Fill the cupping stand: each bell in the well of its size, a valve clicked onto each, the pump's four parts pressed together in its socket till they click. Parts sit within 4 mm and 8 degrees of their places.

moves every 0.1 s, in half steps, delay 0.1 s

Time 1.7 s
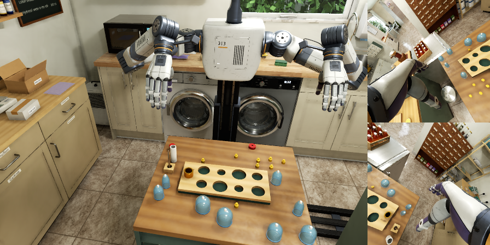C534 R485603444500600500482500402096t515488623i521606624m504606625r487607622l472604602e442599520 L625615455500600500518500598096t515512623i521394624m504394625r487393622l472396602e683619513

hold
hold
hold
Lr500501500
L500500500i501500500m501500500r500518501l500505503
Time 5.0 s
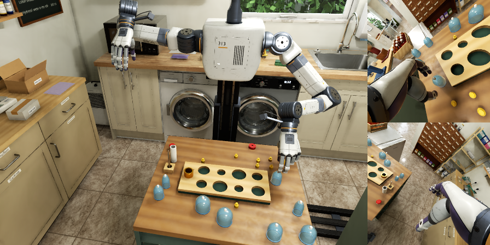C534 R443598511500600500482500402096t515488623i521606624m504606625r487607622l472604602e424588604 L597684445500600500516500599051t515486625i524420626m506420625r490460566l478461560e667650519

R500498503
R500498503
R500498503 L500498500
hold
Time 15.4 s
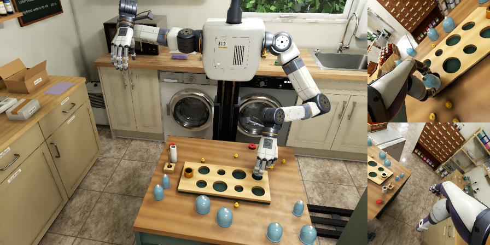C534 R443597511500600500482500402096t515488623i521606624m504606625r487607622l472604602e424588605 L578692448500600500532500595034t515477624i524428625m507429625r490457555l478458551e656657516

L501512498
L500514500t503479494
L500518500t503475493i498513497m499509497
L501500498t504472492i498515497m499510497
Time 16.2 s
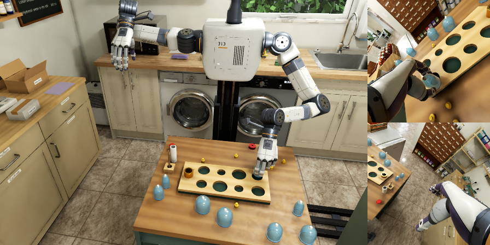C534 R443598511500600500482500402096t515488623i521606624m504606625r487607622l472604602e424588605 L578692448500600500532501595033t516477624i524428625m506429625r490457555l478458551e656657516

hold
L500490500t502478494i498514497m500508498
L500478500
L500478500t502476493m500509497
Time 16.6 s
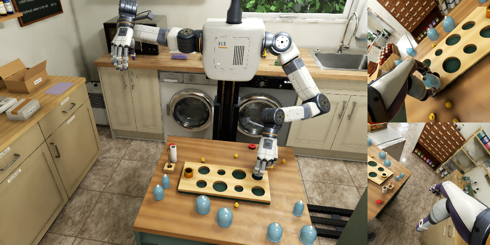C534 R443597511500600500482500402096t515488623i521606624m504606625r487607622l472604602e424588605 L578690448500600500532500595033t516477624i524427625m506429625r490457555l478458551e656657515

hold
hold
Lt502480495i498513497m500508498
Lt501481495m500507498
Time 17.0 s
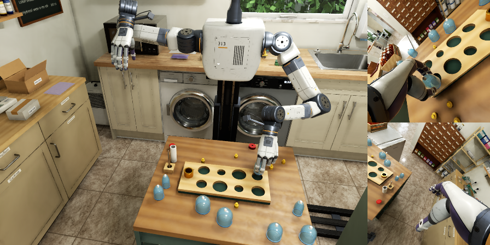C534 R443597511500600500482500402096t515488623i521606624m504606625r487607622l472604602e424588605 L578689448500600500532500595033t516477624i524427625m506429625r490457555l478458551e656657515

L500506497
L501510496i499512497
L503512497
L503510497
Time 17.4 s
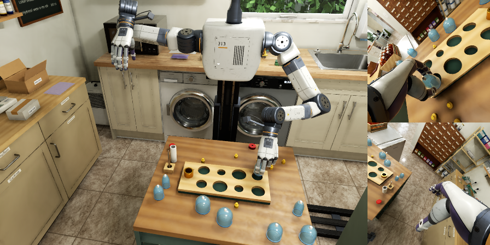C534 R443597511500600500482500402096t515488623i521606624m504606625r487607622l472604602e424588605 L578690448500600500532500595034t516477624i524427625m506429625r490457555l478458551e656657515

L501512498
L500512500
L500512500
L500514500t502478494i498513497m500508497
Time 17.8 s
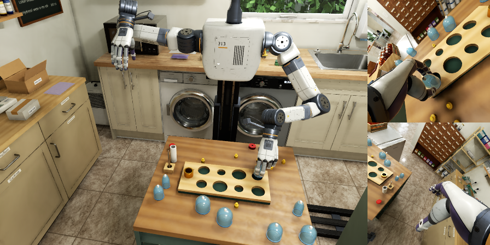C534 R443597511500600500482500402096t515488623i521606624m504606625r487607622l472604602e424588605 L578692447500600499532501595034t515477624i524428625m506429625r490457555l478458551e656657516

L500500500t502475493i498514497m500509497
Lt503471491i498516496m500511497
hold
hold
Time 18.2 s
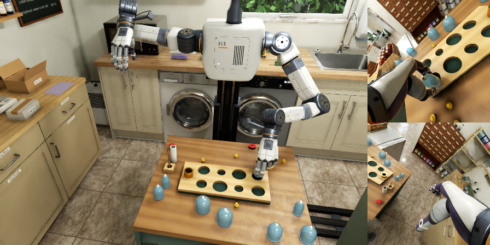C534 R443598511500600500482500402096t515488623i521606624m504606625r487607622l472604602e424588605 L578692447500600500532500595033t515477624i523428625m506429625r490457555l478458551e656657516

hold
hold
L500500500t502473491
L500488500t501481495i499512497m500507498
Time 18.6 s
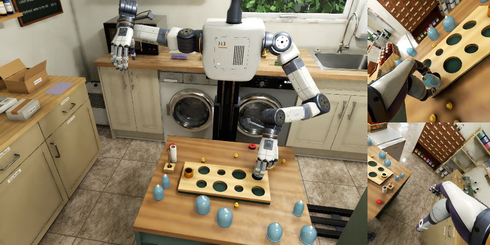C534 R443597511500600500482500402096t515488623i521606624m504606625r487607622l472604602e424588605 L578692448500600500532501595033t515476624i523428625m506429625r490457555l478458551e656657516

L500478500
L500482500
L500492500
hold
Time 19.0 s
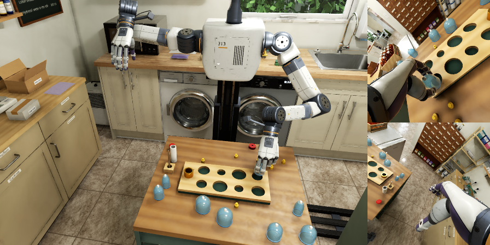C534 R443597511500600500482500402096t515488623i521606624m504606625r487607622l472604602e424588605 L578689448500600500532500595034t515477624i524428625m506429625r490457555l478458551e656657515

hold
L500502500
L499506502
L499510502
L496510502
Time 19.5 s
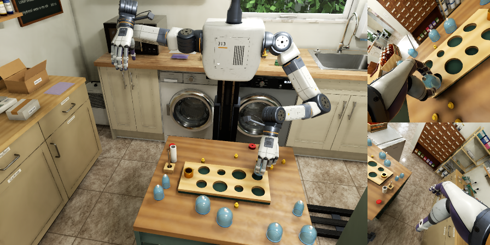C534 R443597511500600500482500402096t515488623i521606624m504606625r487607622l472604602e424588605 L578690448500600500532500595034t515477624i524428625m506429625r490457555l478458551e656657515

L497512500
L500512500
L500512500
L500512500
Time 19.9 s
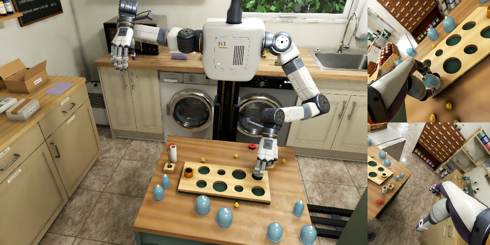C534 R443597511500600500482500402096t515488623i521606624m504606625r487607622l472604602e424588605 L578692448500600500532500595034t515477624i524428625m506429625r490457555l478458551e655657516

L500514500t503479494i498512497
L500500500t503475492i498514497m500509497
Lt503473492i498515497m500510497
hold
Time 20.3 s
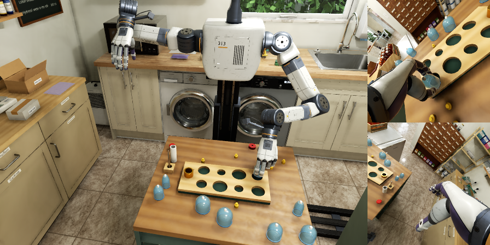C534 R443597512500600500482500402096t515488623i521606624m504606625r487607622l472604602e424588605 L578692448500600499532501595033t515477624i523428625m506429625r490457555l478458551e655658516

Li498516496
hold
hold
L500490500t503475492i499515496
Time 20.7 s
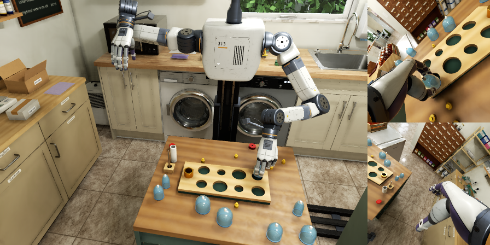C534 R443597511500600500482500402096t515488623i521606624m504606625r487607622l472604602e424588605 L578692448500600499532501595033t515477624i523428625m506429625r490457555l478458551e655658516

L500478500t502481495i499512497m501507498
L501480498
hold
hold
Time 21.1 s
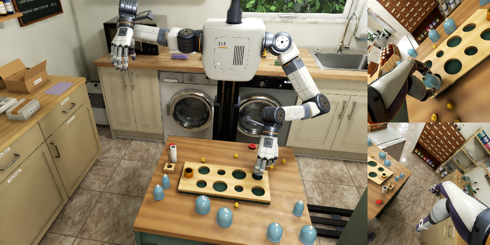C534 R443597511500600500482500402096t515488623i521606624m504606625r487607622l472604602e424588605 L578689448500600500532500595034t515477624i524428625m507429625r490457555l478458551e655657515

hold
hold
L502504501
L503508503
L503512503
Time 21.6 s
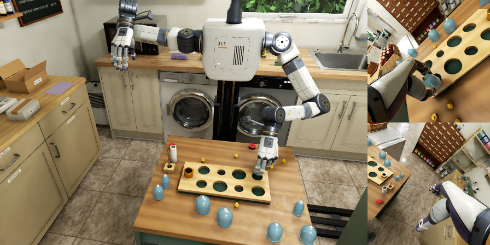C534 R443597511500600500482500402096t515488623i521606624m504606625r487607622l472604602e424588605 L578690448500600500532500595034t515477624i524428625m507429625r490457555l478458551e656657515

L502512501
L500512500
L500512500
L500512500
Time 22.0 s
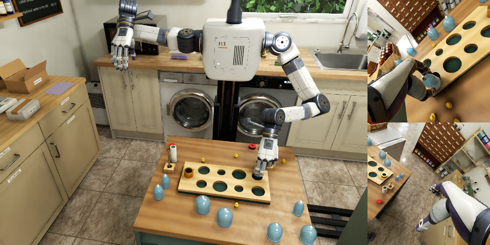C534 R443597511500600500482500402096t515488623i521606624m504606625r487607622l472604602e424588605 L578692448500600499532501595034t515477624i524428625m507429625r490457555l478458551e656658516

L502514501t503479495m499507498
L502518501t503476493i498513497m499508497
L500500500t504472491i498515496m499510496
Lm500510497
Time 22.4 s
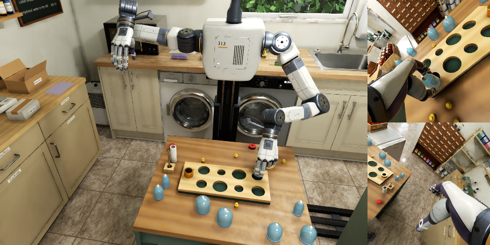C534 R443597512500600500482500402096t515488623i521606624m504606625r487607622l472604602e424588605 L578692448500600499532501595033t515477624i524428625m506429624r490457555l478458551e656658516

Lt504473492
Li498516496
hold
hold
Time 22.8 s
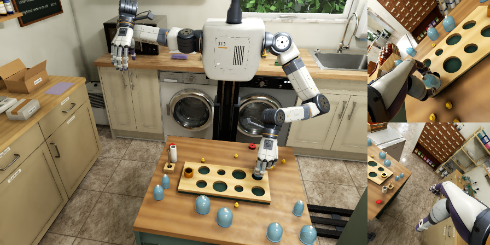C534 R443597511500600500482500402096t515488623i521606624m504606625r487607622l472604602e424588605 L578692448500600499532501595033t516477624i523428625m506429625r490457555l478458551e656658516

L500488500
L500478500
L501480498
hold
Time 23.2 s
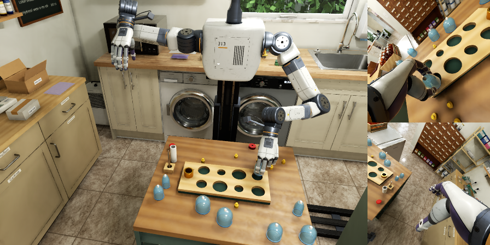C534 R443597511500600500482500402096t515488623i521606624m504606625r487607622l472604602e424588605 L578689448500600500532500595033t516477624i523428625m506430625r490457555l478458551e656657515

Lt502473491
hold
hold
L497502497
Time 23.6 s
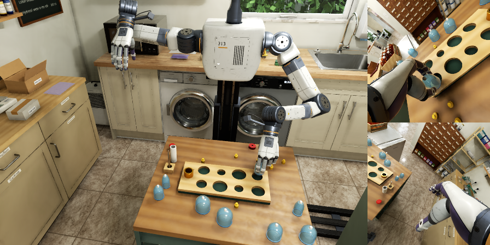C534 R443597511500600500482500402096t515488623i521606624m504606625r487607622l472604602e424588605 L579689448500600500532500595033t516477624i523428625m506429625r490457555l478458551e656657515

L494504495
L492504491
L492504491
L494504492
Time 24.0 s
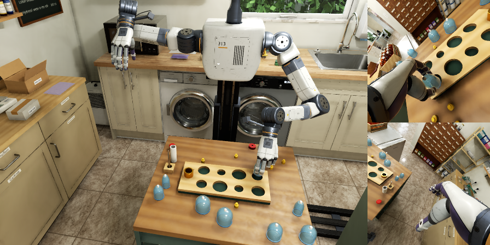C534 R443597511500600500482500402096t515488623i521606624m504606625r487607622l472604602e424588605 L577690446500600500532500595033t516476624i523427625m506429625r490457555l478458551e654657514

L494506492
L494506492
L494506495t501474492
L497508497
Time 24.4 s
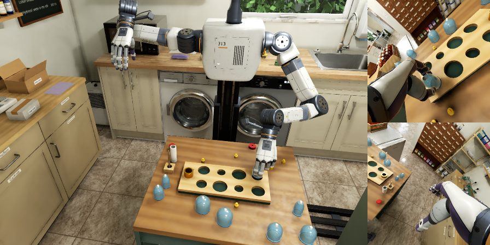C534 R443597511500600500482500402096t515488623i521606624m504606625r487607622l472604602e424588605 L576691445500600500532500595033t516476624i523428625m506429625r490457555l478458551e652658514

L498512499
L500514500t501480494i499512497m500507498
L500512500t501481495m500506498
L502514501t502478494i499513497m500508497
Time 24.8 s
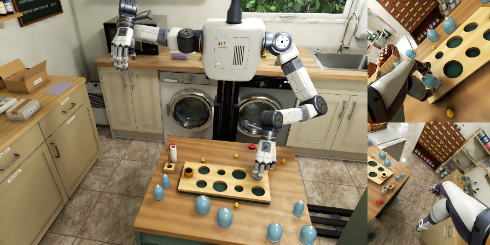C534 R443597511500600500482500402096t515488623i521606624m504606625r487607622l472604602e424588605 L576693445500600499532501595033t514477624i524428625m506429625r490457555l478458551e652658514

L499518502t503475493i498515497m500510497
L498500499t504472491i498516496m500512496
hold
L497500500i498517496
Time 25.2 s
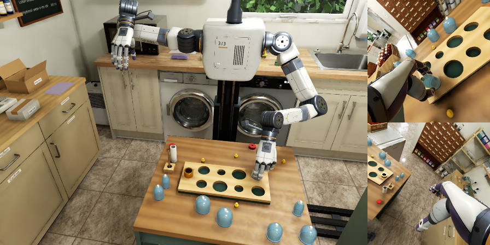C534 R443597511500600500482500402096t515488623i521606624m504606625r487607622l472604602e424588605 L576692444500600500532501595033t514476624i524428625m506429625r490457555l478458551e652658514

hold
hold
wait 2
L502500501
L503498500
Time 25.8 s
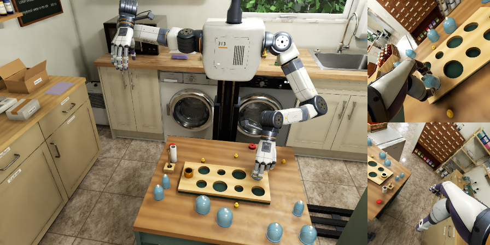C534 R443597511500600500482500402096t515488623i521606624m504606625r487607622l472604602e424588605 L576692445500600499532501595033t514476624i524428625m506429625r490457555l478458551e652658514

L504504498
L501508498t504480495i498512497m500507498
L500512500t504481495
L500514500t504479494i498513497m500508497
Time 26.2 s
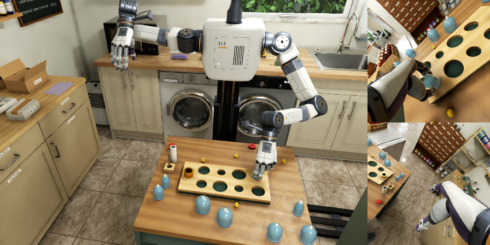C534 R443597511500600500482500402096t515488623i521606624m504606625r487607622l472604602e424588605 L576693444500600499532501595034t514477624i523428625m506429625r490457555l478458551e652658514

L499514502t505475493i499515497m500510497
L496512502t505472491i499516496m500512496
hold
L498500499t506472491
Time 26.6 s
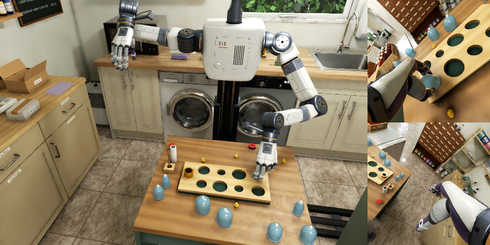C534 R443597511500600500482500402096t515488623i521606624m504606625r487607622l472604602e424588605 L577694444500600499531501595033t514476624i524428625m506429625r490457555l478458551e652659515

L497500500
hold
hold
hold
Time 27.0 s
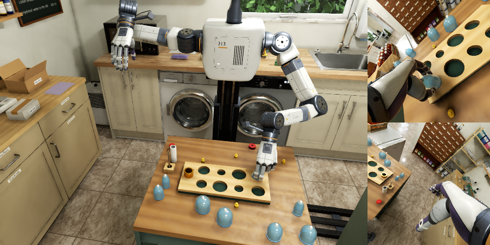C534 R443597511500600500482500402096t515488623i521606624m504606625r487607622l472604602e424588605 L577694444500600499532501595033t515477624i524428625m506429625r490457555l478458551e653658514

hold
L493484502
L495468503
L497472500
hold
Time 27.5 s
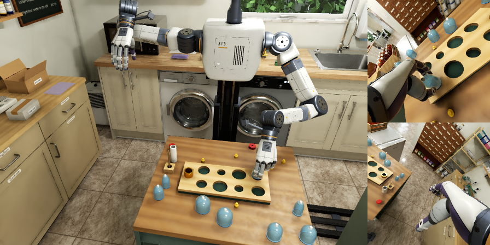C534 R442598511500600500482500402096t515488623i521606624m504606625r487607622l472604602e424588605 L576690445500600500532501595033t517477624i524428625m506430625r490457555l478458551e652658513

hold
hold
L500500500501500498500
L498504499498500493500
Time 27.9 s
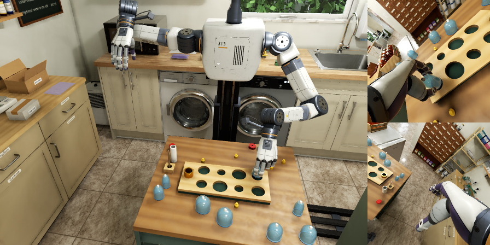C534 R443597511500600500482500402096t515488623i521606624m504606625r487607622l472604602e424588605 L576689444500600500532500595033t517477624i524428625m506430625r490457555l478458551e652658513

L497508500494500485500
L497512500494500485500
L498512499496500492500t502472491
L500512500
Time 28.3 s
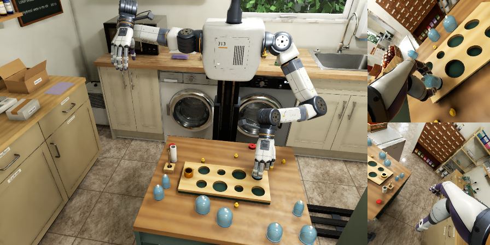C534 R442597511500600500482500402096t515488623i521606624m504606625r487607622l472604602e424588605 L576691444508600497532500595033t517477624i524428625m506430625r490457555l478458551e650658512

L502512501
L502512501
L500512500
L500512500
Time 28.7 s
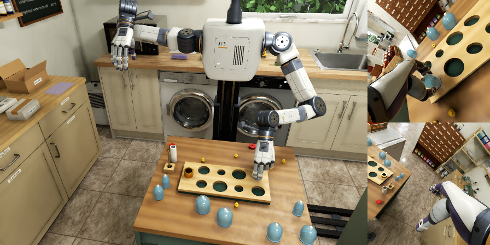C534 R443597511500600500482500402096t515488623i521606624m504606625r487607622l472604602e424588605 L576694444509600496532501595033t516477624i524428625m506430625r490457555l478458551e650659513

L500510500
hold
hold
Lt501477493i498513497m500508497
